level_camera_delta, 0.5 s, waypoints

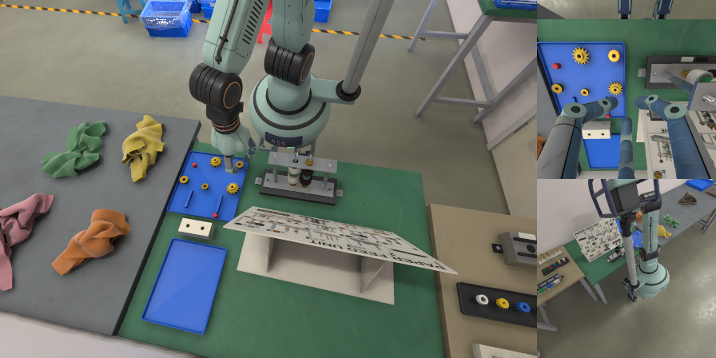R -102 572 369, 2 100 0, 76 -1 -65, 29, tips 0 -22 146, 20 11 147, -20 11 147. Base. Camera 1484, -2 88 48, 100 3 0

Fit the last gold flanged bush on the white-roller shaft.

R378600491500500501501t500500500i500500500m500500500 B500500500
